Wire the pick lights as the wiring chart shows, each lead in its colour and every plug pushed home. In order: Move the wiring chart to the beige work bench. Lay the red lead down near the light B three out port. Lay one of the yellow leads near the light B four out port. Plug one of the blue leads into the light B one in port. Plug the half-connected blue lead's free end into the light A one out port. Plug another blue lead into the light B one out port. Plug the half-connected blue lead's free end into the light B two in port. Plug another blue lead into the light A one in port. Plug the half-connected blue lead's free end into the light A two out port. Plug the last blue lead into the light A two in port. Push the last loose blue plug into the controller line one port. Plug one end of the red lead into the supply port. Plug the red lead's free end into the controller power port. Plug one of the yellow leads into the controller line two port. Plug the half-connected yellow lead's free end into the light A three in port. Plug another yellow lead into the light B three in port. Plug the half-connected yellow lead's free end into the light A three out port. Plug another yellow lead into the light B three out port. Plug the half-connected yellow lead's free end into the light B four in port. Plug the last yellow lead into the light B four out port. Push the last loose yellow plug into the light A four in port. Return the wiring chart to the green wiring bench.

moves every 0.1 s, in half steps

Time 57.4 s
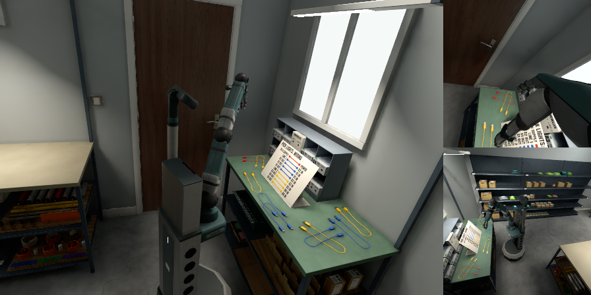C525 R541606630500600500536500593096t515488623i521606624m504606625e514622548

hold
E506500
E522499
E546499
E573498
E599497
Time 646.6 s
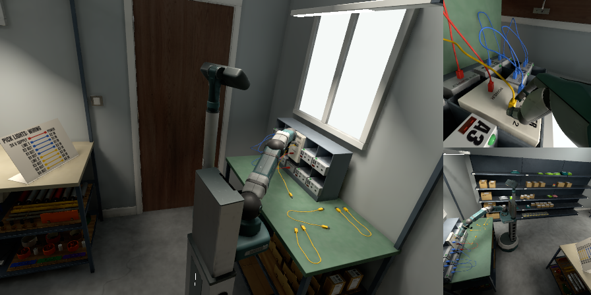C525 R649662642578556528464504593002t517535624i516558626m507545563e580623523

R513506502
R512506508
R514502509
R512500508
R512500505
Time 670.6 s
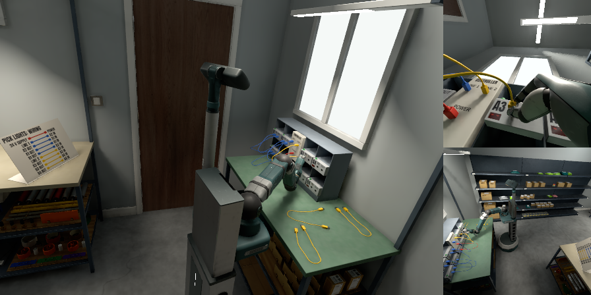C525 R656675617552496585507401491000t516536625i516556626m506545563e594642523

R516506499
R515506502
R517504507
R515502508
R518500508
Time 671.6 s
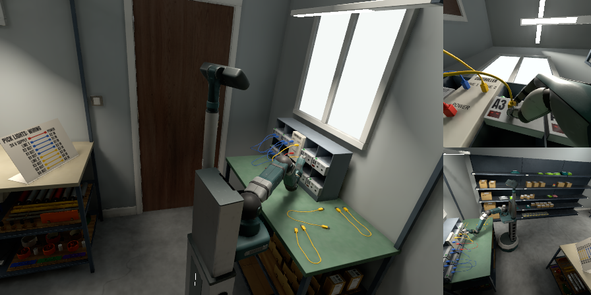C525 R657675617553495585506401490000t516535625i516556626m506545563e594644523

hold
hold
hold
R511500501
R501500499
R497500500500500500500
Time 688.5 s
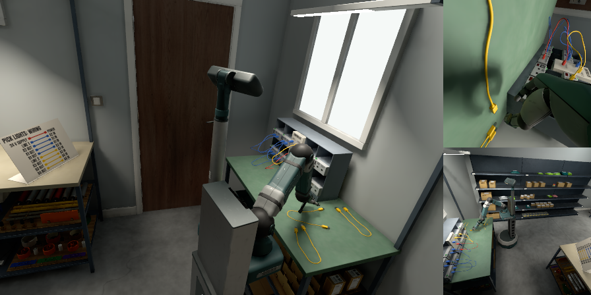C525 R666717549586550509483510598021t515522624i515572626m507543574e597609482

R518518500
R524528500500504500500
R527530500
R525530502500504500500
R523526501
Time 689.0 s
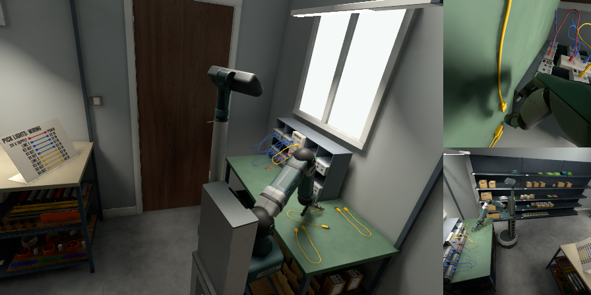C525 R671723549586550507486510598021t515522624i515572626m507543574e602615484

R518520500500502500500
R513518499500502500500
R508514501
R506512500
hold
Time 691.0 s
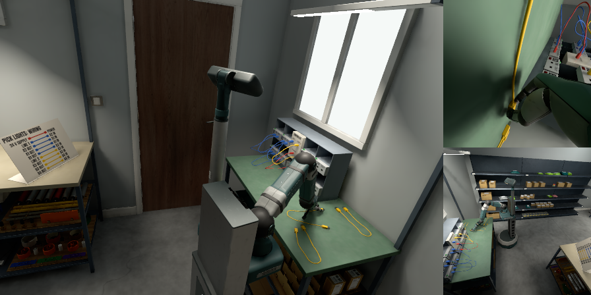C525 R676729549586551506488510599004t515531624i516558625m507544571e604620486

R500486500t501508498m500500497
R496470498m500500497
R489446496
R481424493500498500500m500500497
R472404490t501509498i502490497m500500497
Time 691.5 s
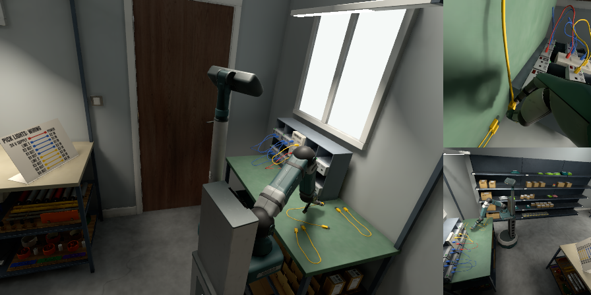C525 R672715549586550507487510599005t515531624i516558625m507544566e600611482

R468394485502496496500m500500497
R464388484504494489500t501512497i502488496m500500497
R463386482505492485500t502514496i502486495m500501498
R464384484509492476500t502516495i502484494
R467382484510490469500t502517494i503482493
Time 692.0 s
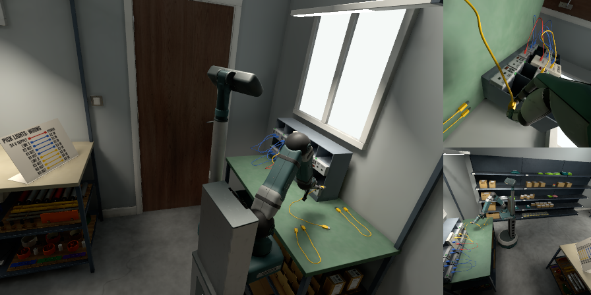C525 R663686545591539514482508598004t515532624i516557625m507545563e585592469

R468382485511490464500t502519493i503481492
R471382485512492463500
R475382487512494465500
R479380489512496468500
R485378492509498474500
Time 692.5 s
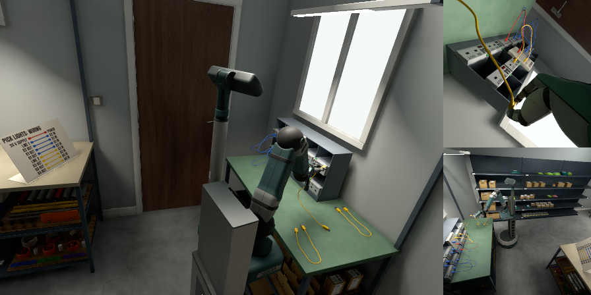C525 R655649542597504523477504597004t515532624i516558625m507545563e571582454

R493378495506498479500
R499376499505500485500t501512496i502486495m500500499
R500376500505500488500t502514496i503484494
R500380500505500488500t501513496i502486495
R499388499504500489500t502515495i503484494
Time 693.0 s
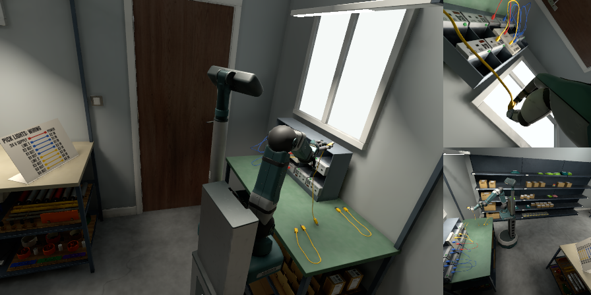C525 R654618542597491523477503597004t515532624i516557625m507545562e560577441

R499406499503500492500t502517494i503483493
R499424499503500492500t502515495i503484494
R500452500t501513496i502486495
R500474500t501507498i501491497
R500490500
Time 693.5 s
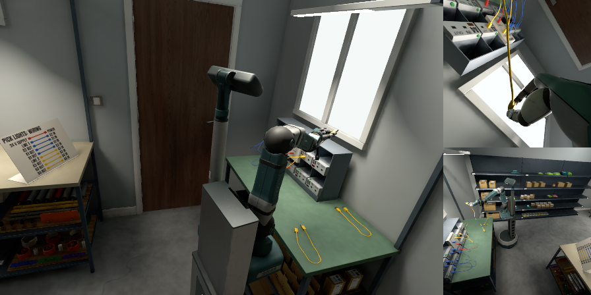C525 R654600541596485523477502597005t515532624i516558626m507545562e556577436

hold
hold
hold
hold
hold
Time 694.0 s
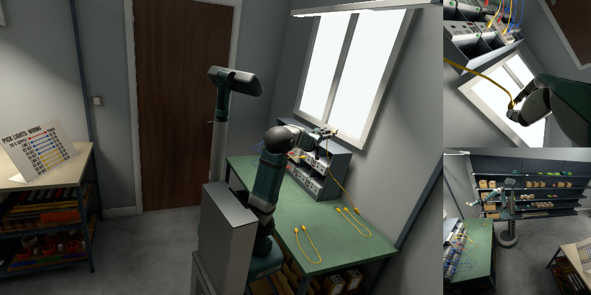C525 R654600541596485523477502597005t516531624i516558626m507545562e556577436

hold
hold
hold
hold
hold
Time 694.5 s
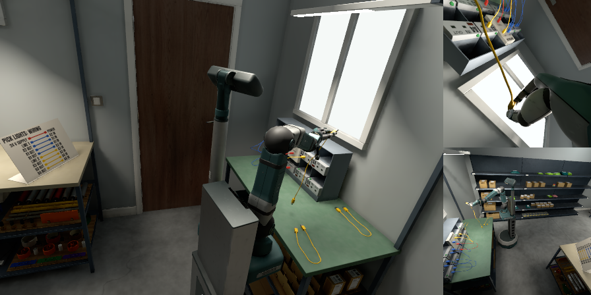C525 R654600541596485523477502597005t516531624i516558626m507545562e556577436

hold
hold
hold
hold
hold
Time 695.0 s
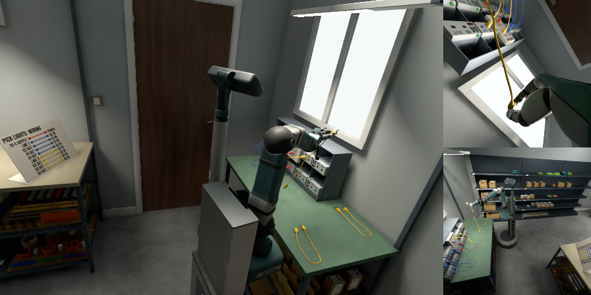C525 R654600541596485523477502597005t516531624i516558626m507545562e556577436

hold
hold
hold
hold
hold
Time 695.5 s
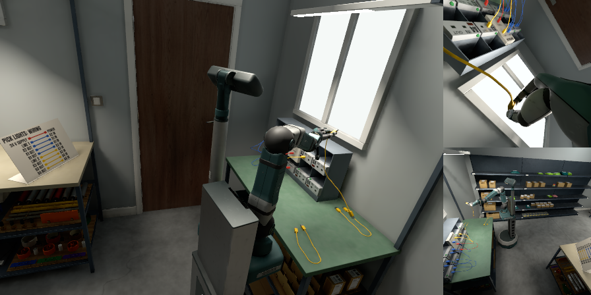C525 R654600541596485523477502597005t516531624i516558626m507545562e556577436

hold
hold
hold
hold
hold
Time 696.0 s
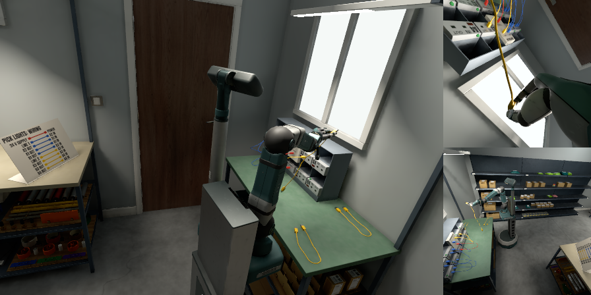C525 R654600541596485523477502597005t516531624i516558626m507545562e556577436

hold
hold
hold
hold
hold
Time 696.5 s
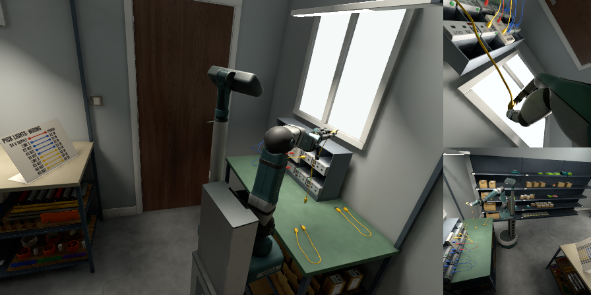C525 R654600541596485523477502597005t516531624i516558626m507545562e556577436

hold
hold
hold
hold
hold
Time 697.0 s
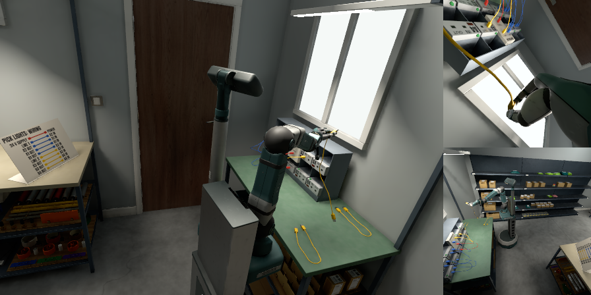C525 R654600541596485523477502597005t516531624i516558626m507545562e556577436

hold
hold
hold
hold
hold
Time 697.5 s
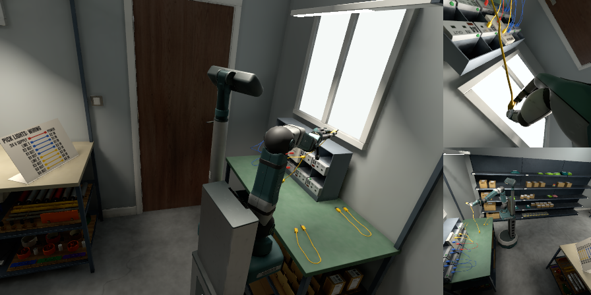C525 R654600541596485523477502597005t516531624i516558626m507545562e556577436

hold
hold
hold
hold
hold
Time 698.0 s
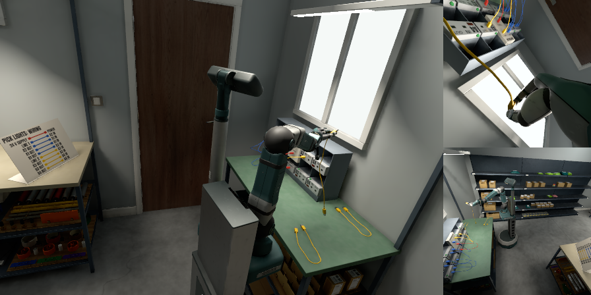C525 R654600541596485523477502597005t516531624i516558626m507545562e556577436

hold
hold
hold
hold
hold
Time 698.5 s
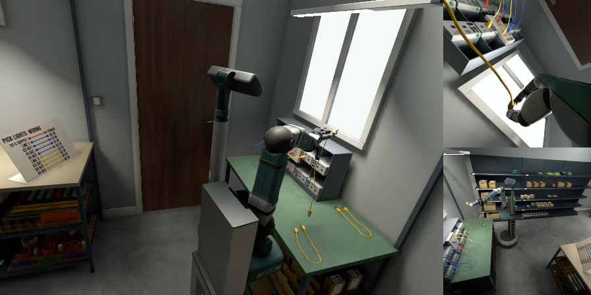C525 R654600541596485523477502597005t516531624i516558626m507545562e556577436

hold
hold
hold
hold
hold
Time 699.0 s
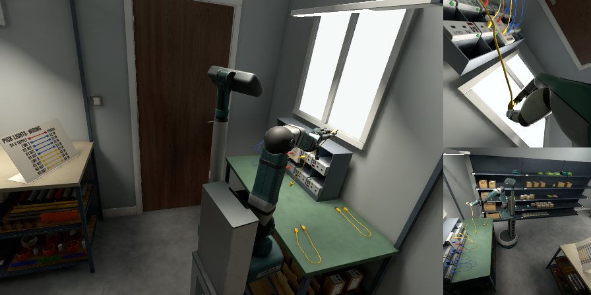C525 R654600541596485523477502597005t516531624i516558626m507545562e556577436

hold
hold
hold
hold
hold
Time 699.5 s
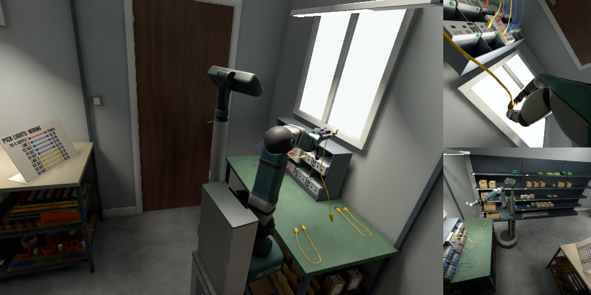C525 R654600541596485523477502597005t516531624i516558626m507545562e556577436

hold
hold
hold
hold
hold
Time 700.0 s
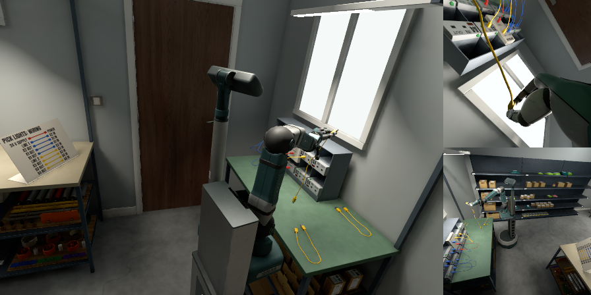C525 R654600541596485523477502597005t516531624i516558626m507545562e556577436

Rt500508498
hold
hold
hold
hold
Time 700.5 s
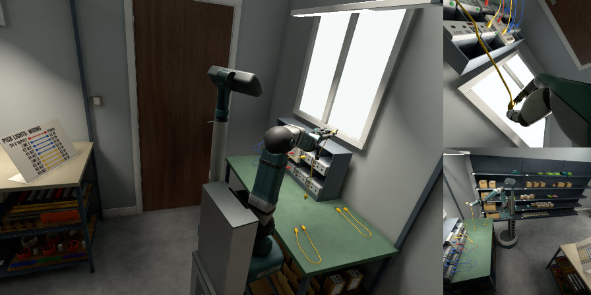C525 R654600541596485523477502597005t515531624i516558626m507545562e556577436

hold
hold
hold
hold
hold
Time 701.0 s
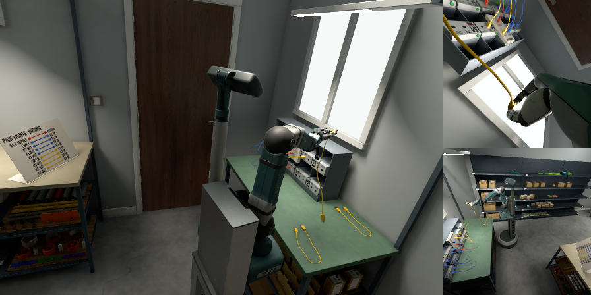C525 R654600541596485523477502597005t515531624i516558626m507545562e556577436

hold
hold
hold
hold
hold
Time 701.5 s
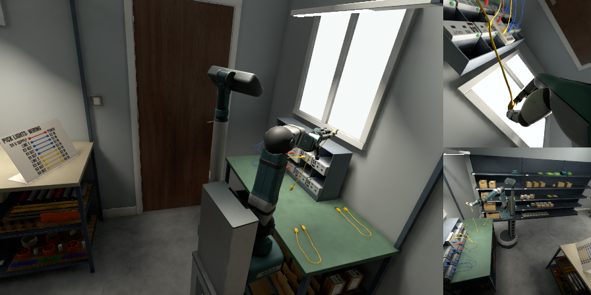C525 R654600541596485523477502597005t515531624i516558626m507545562e556577436

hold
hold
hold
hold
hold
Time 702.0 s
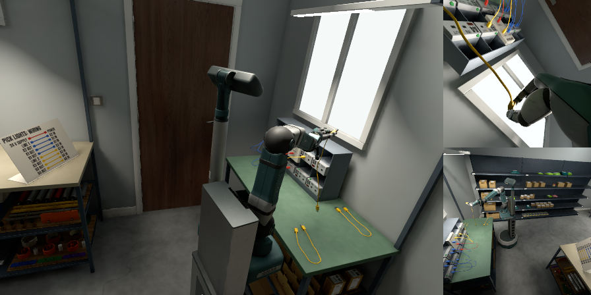C525 R654600541596485523477502597005t515531624i516558626m507545562e556577436

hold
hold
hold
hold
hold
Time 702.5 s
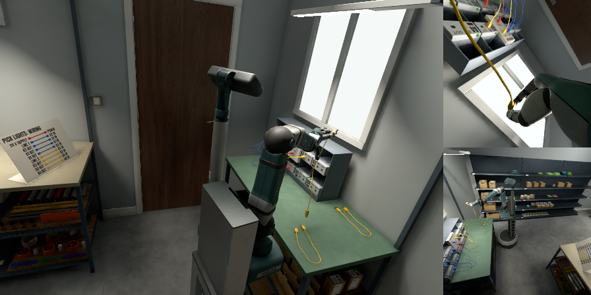C525 R654600541596485523477502597005t515531624i516558626m507545562e556577436

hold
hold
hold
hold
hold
